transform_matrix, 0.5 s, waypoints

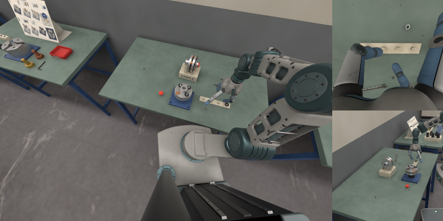R 339 -223 88, 0 1 -100, 92 38 0, 38, tips 0 -29 157, 124 0 138, 0 29 157, -124 0 138. Base. Camera 0 158 683, 42 -4 -91, -9 -100 0
matrix: -0.382 0.924 -0.001 0.339 0.924 0.382 0.006 -0.223 0.006 0.001 -1.000 0.088; gripper: 0.038; thumb: 0.000 -0.029 0.157; index: 0.124 0.000 0.138; middle: 0.000 0.029 0.157; ring: -0.124 0.000 0.138
base: 0.000 0.000 0.000

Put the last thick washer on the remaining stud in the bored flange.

matrix: -0.379 0.925 -0.001 0.316 0.925 0.379 -0.001 -0.285 0.000 -0.001 -1.000 0.052; index: 0.123 0.000 0.138; ring: -0.123 0.000 0.138
